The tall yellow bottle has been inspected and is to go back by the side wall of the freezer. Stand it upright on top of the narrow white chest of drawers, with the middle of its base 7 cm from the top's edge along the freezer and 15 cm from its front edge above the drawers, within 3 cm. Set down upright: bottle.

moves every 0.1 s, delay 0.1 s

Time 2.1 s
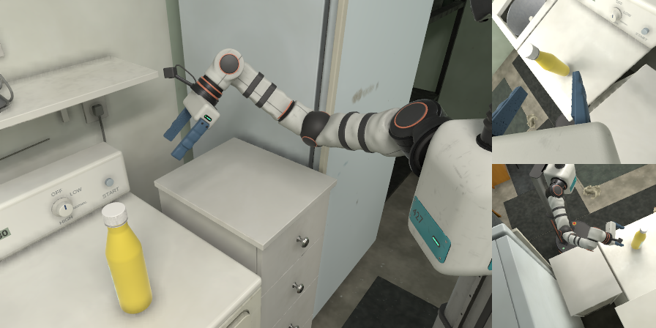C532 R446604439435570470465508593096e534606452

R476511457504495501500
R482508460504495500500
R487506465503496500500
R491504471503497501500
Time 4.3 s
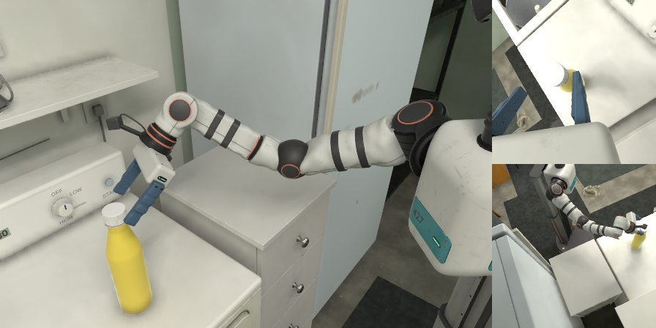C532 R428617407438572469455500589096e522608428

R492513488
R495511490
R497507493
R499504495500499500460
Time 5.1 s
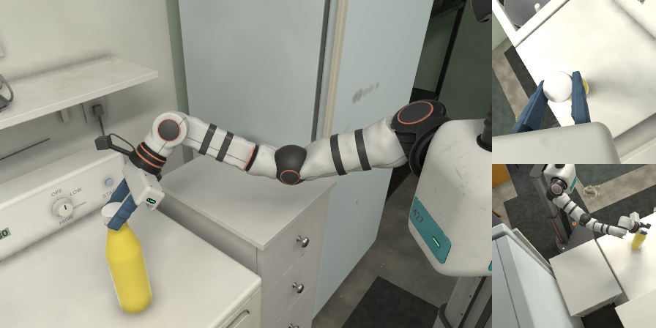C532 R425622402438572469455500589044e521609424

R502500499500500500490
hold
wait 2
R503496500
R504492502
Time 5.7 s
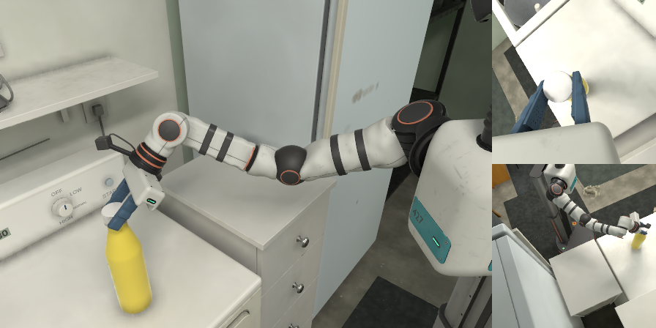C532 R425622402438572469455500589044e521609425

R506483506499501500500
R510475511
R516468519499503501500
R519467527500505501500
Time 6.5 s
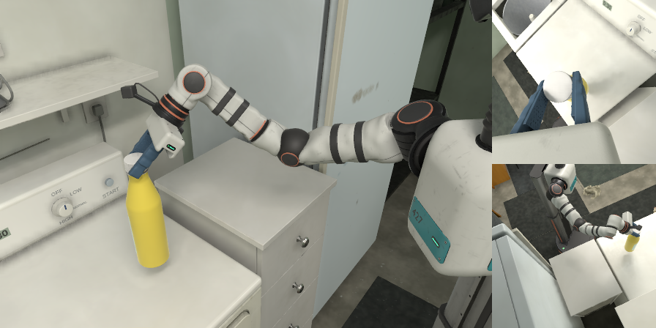C532 R437601425434572477467500594044e525604440

R528477541500510500500
R529478541500511500500
R530479541500512500500
R531479540500513500500
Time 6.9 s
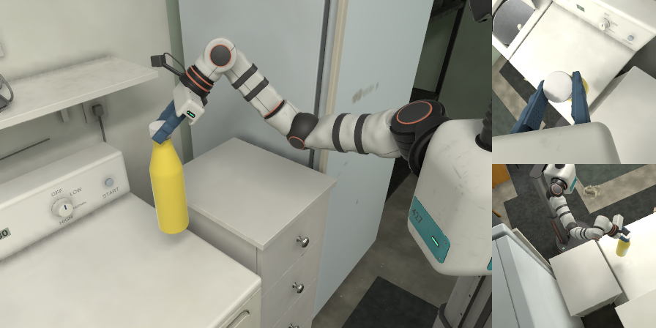C532 R449591443432572487482500598044e533600453

R533479540500514500500
R534480539500514500500
R535479538500515500500
R537479538500516500500
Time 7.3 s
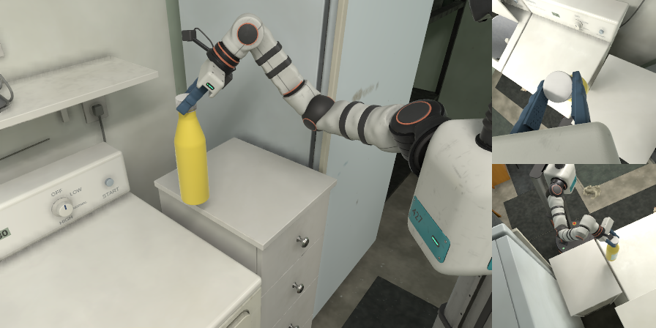C532 R462583461431572502503501600044e544594465

R538479537501517500500
R539480536501518500500
R540480534500519501500
R540481532500519501500
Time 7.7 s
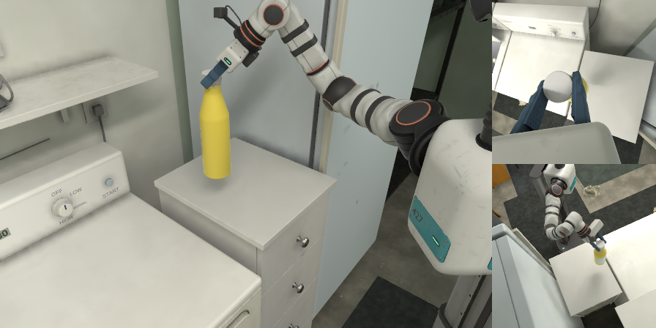C532 R478574477434572520529500596044e558585473

R539482530500518500500
R538483528500518500500e537471505
R537483525500519500500e529478503
R537483523500519500500e521483500
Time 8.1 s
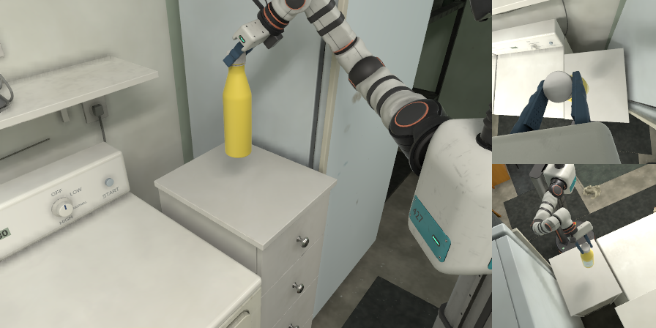C532 R494566491442572538554500584044e572574475

R535484521500518501500e527476497
R533484520500518500500e531470494
R533483517500518501500e525470492
R532482515500518501500
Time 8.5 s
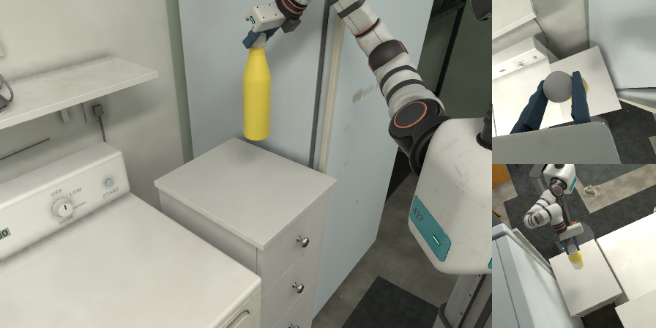C532 R508559501454572552575500566044e582563474

R531483514501518500500
R530484513501518500500
R529485510500518500500
R527485508500517500500
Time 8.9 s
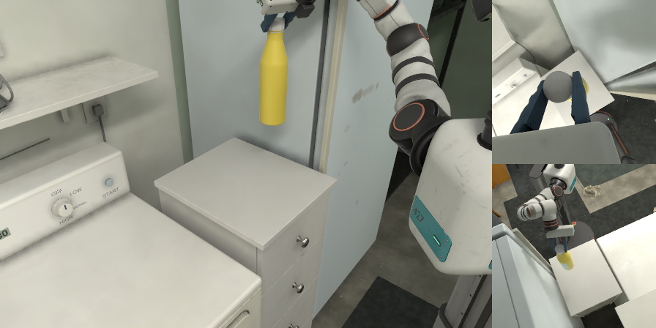C532 R521552507471573562590500543044e589554469

R523486506501515501500
R520489504501513501500
R516492502500511500500
R512493500500508500500
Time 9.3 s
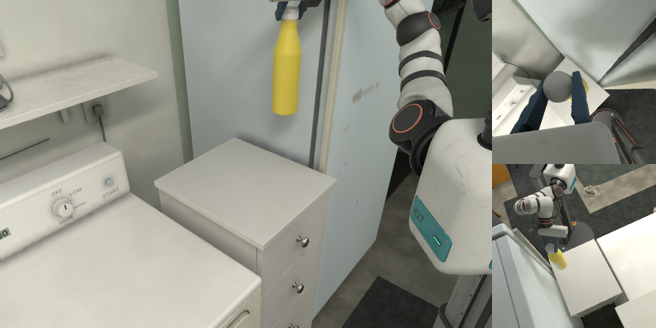C532 R529547511484572567597500523044e590548466

R507495499501505500500
R504497498501503501500
R503498498
hold
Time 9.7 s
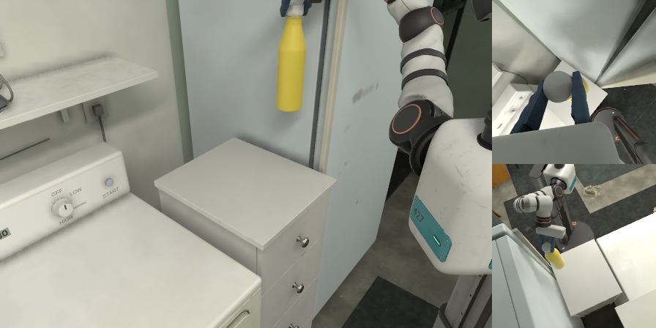C532 R532546511487572568598500518044e591546465

hold
R500500497
hold
hold
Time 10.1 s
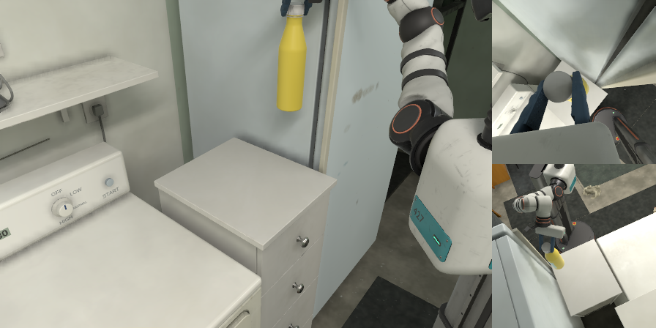C532 R532546511487572568598500518044e591547465

R500500497
R499500496
hold
hold
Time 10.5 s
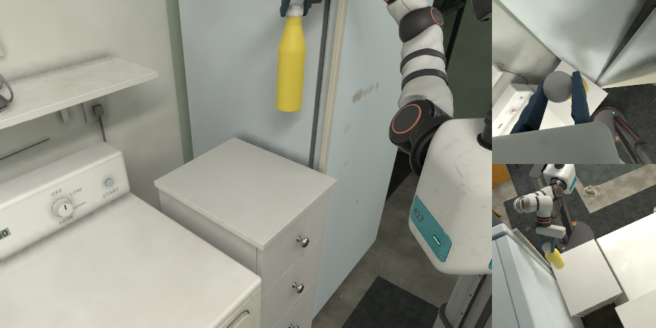C532 R531546511487572568598500518044e591546465

hold
hold
R501502498
R501507497e499503498
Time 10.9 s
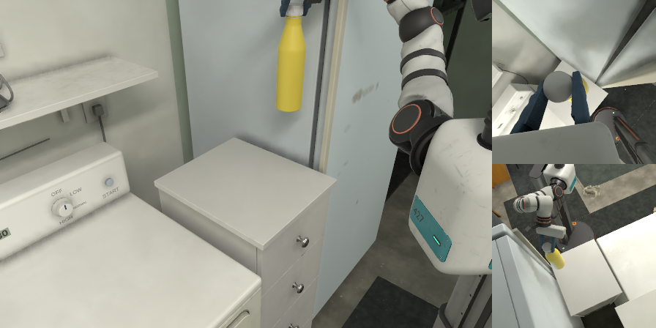C532 R531546511487572568598500518044e591547465

R501512497e499508496
R500517497e499513496
R500521497e499517498
R501525497e499522500
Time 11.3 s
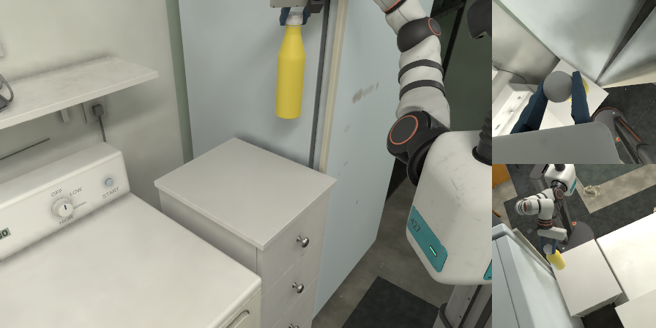C532 R531554511487572568598500518044e591554465

R501528498e499526503
R501525498e499522501
R501523497e499519499
R501521497e499517498
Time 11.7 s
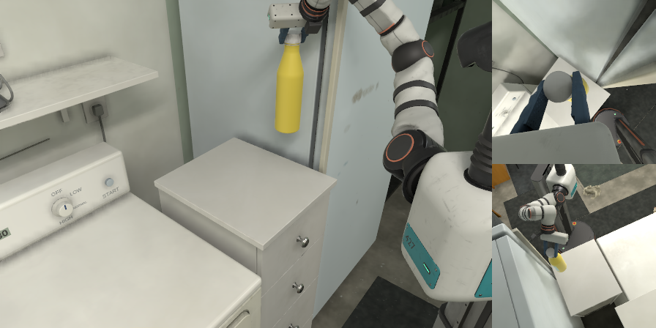C532 R531566511487572568598500518044e591566466

R501521497e499517498
R501521497e499517498
R501521497e499517498
R501521497e499517498
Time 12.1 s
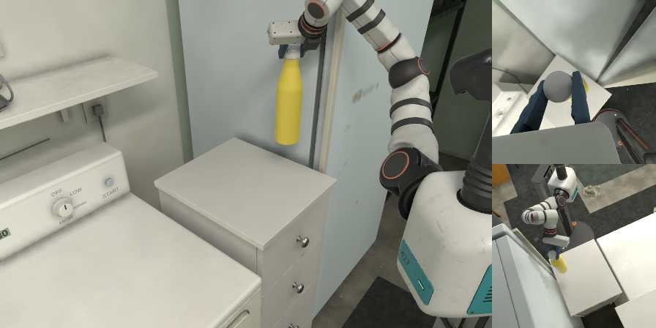C532 R531575511487572568598500518044e591576466

R501521497e499517498
R500522498e499518498
R500523498e499519499
R501522497e499519499
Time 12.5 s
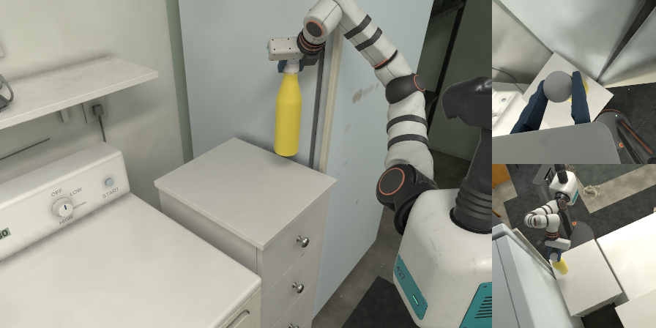C532 R531585511487572568598500518044e591586466

R501521497e500517498
R501520497e499516497
R501521498e499517498
R501520498e499517497
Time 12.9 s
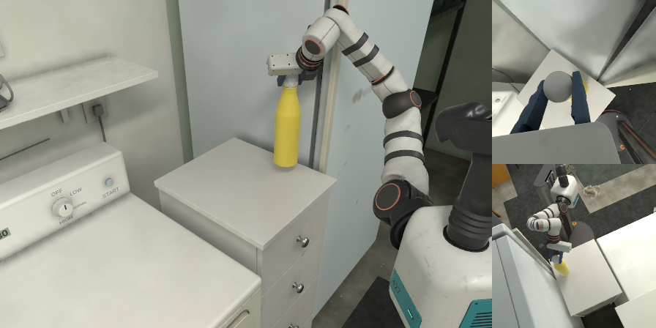C532 R531595511487572568598500518044e591595466

R501517498e499512494
R501512497e499507494
R500506497
R500501497
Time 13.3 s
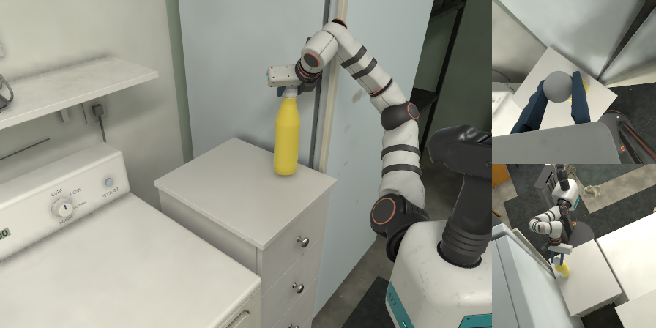C532 R531600511487572568598500518044e591601464

hold
hold
hold
R501500498
R501502498
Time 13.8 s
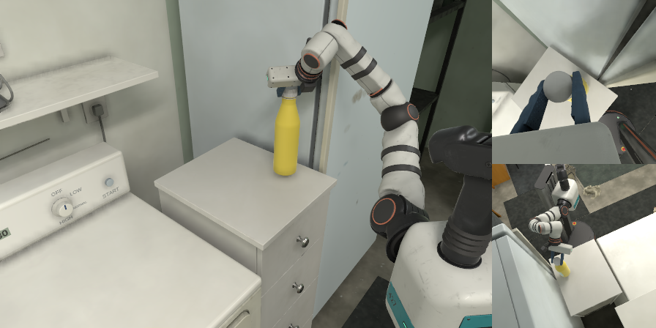C532 R531600511487572568598500518044e591601465

R501504497
R500504497
R500504498
R501505498
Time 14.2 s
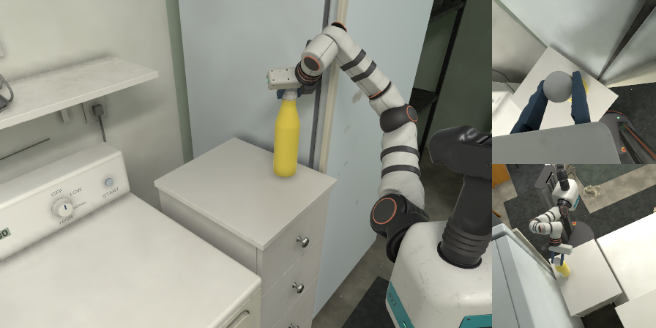C532 R531602511487572568598500518044e591603466

R501505497
R501505497
R500499498
hold
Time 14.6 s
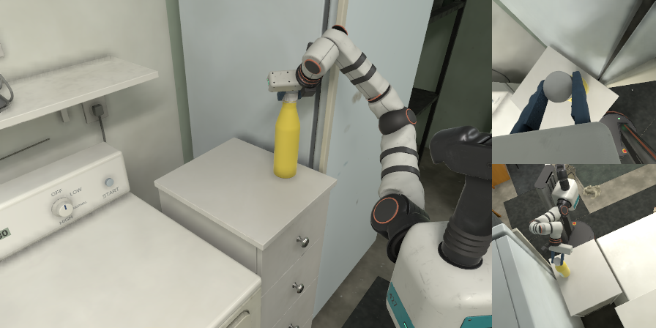C532 R532603510487572568598500518044e591604467

hold
hold
hold
hold
